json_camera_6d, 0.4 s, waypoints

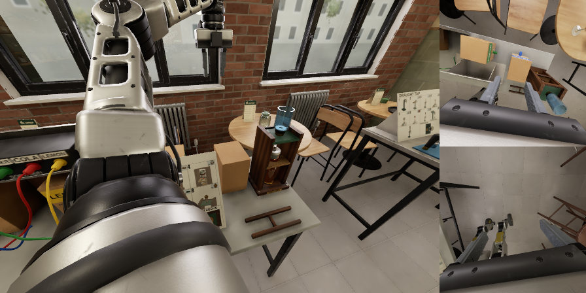R 397 335 -16, 0 82 58, 50 50 -71, 110. L -20 -260 518, 0 81 58, 96 -16 23, 50. Base. Head 60 35. Camera 589, 0 -81 -58
{"right": {"position": [0.397, 0.335, -0.016], "rotation": [0.867, -0.288, 0.406, 0.498, 0.502, -0.707], "gripper": 0.110}, "left": {"position": [-0.020, -0.260, 0.518], "rotation": [-0.280, -0.557, 0.782, 0.960, -0.160, 0.230], "gripper": 0.050}, "base": [0.000, 0.000, 0.000], "head": [1.050, 0.618]}

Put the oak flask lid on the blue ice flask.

{"right": {"position": [0.397, 0.334, -0.016], "rotation": [0.867, -0.289, 0.406, 0.498, 0.503, -0.707], "gripper": 0.110}, "left": {"position": [-0.021, -0.260, 0.518], "rotation": [-0.280, -0.558, 0.781, 0.960, -0.160, 0.230], "gripper": 0.050}, "base": [0.000, 0.000, 0.242], "head": [1.049, 0.618]}
